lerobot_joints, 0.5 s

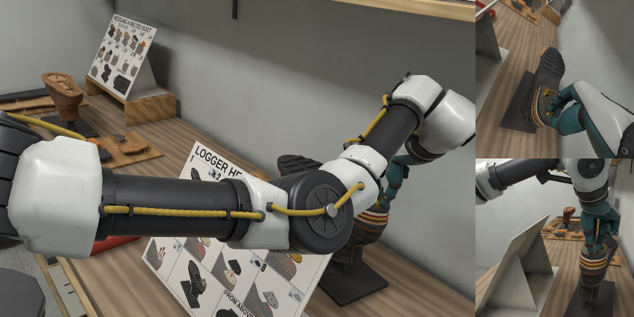R joints 49 56 52 66 -89 -51, 473 -636 237, -1 -1 -100, 92 39 -1, 6, tips 15 36 124, 24 56 125, 6 58 125, -10 40 64, -21 40 58. Torso joints 405. Base. Camera -270 -427 658, 89 9 -44, 12 -99 4
{"j1.pos": 49.1, "j2.pos": 56.4, "j3.pos": 51.6, "j4.pos": 65.8, "j5.pos": -88.7, "j6.pos": -51.4, "grip.pos": 6, "thumb_x.pos": 14.6, "thumb_y.pos": 36.0, "thumb_z.pos": 124.1, "index_x.pos": 23.9, "index_y.pos": 56.3, "index_z.pos": 125.2, "middle_x.pos": 6.2, "middle_y.pos": 57.8, "middle_z.pos": 125.5, "ring_x.pos": -9.5, "ring_y.pos": 40.2, "ring_z.pos": 64.3, "little_x.pos": -21.0, "little_y.pos": 39.6, "little_z.pos": 58.1, "t1.pos": 404.9, "forward.pos": 0.0, "left.pos": 0.0, "turn_left.pos": 0.0}

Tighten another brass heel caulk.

{"j1.pos": 28.9, "j2.pos": 63.2, "j3.pos": 72.5, "j4.pos": 65.6, "j5.pos": -74.0, "j6.pos": -15.0, "grip.pos": 0, "thumb_x.pos": 16.1, "thumb_y.pos": 45.9, "thumb_z.pos": 121.1, "index_x.pos": 22.8, "index_y.pos": 51.4, "index_z.pos": 123.7, "middle_x.pos": 5.8, "middle_y.pos": 51.2, "middle_z.pos": 122.5, "ring_x.pos": -9.5, "ring_y.pos": 40.1, "ring_z.pos": 58.7, "little_x.pos": -21.0, "little_y.pos": 40.6, "little_z.pos": 54.1, "t1.pos": 404.9, "forward.pos": 0.0, "left.pos": 0.0, "turn_left.pos": 0.0}
